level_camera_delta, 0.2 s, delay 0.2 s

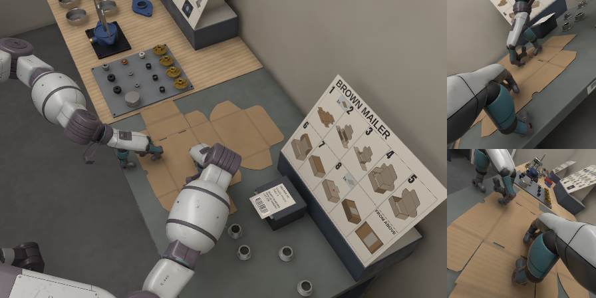R -73 1199 768, 0 100 1, -39 -1 92, 27, tips 24 25 133, 25 91 134, 9 55 93. L -268 1198 815, 17 99 3, -97 17 -20, 31, tips 28 -22 131, 24 -93 135, 8 -54 93. Base. Camera 1201, 0 81 59, 100 0 0

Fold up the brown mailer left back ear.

R500508500499500500508t500496503i498507504m500499499 L501506501500500500501t502501500i500500500m500500500 B500500500
